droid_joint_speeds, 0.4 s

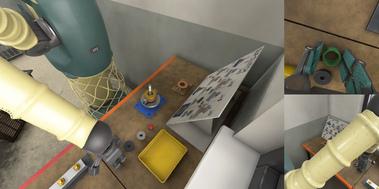R joints 139 19 8 113 -39 -32 -64, 680 -275 23, 0 0 -100, -100 -3 0, 50. Torso joints 608. Base. Camera 874 -261 588, -47 40 -79, 71 70 -7

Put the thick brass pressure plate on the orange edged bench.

[0.10, 0.02, 0.02, 0.00, 0.03, -0.11, -0.03, 0.56, 0.000, 0.000, 0.000, 0.000]
